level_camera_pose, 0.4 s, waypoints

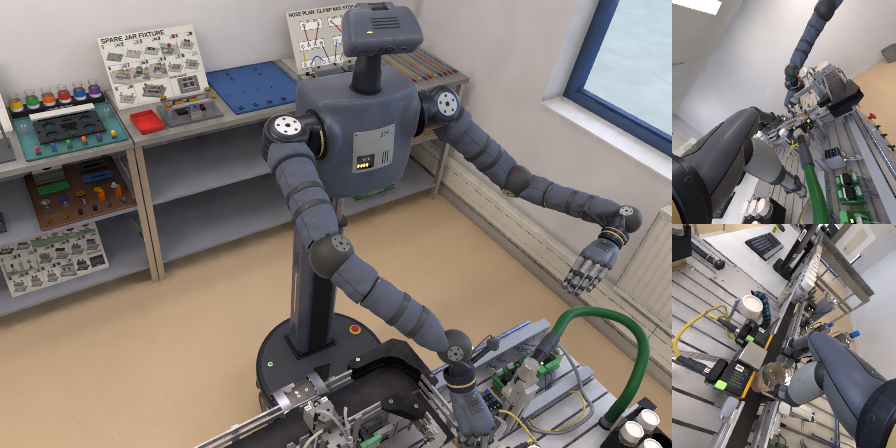R 377 1089 589, 0 100 0, 49 0 -87, 30, tips 15 24 124, 24 70 125, 6 69 125, -9 40 62, -21 39 56. L 670 955 931, -35 86 -37, 60 50 63, 96, tips 15 12 123, 21 -106 124, 4 -106 125, -13 -107 122, -28 -104 102. Base. Camera 1247, 5 65 76, 100 -8 0
R594772397500600500549500413030t500500500i500500500m500500500r500500500l500500500 L668739483465586463560550563096t500500500i500500500m500500500r500500500l500500500 B500500500

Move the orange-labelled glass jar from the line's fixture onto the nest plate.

R594772397500600500549500413015t502520495i498488497m500491497r500500496l500500497
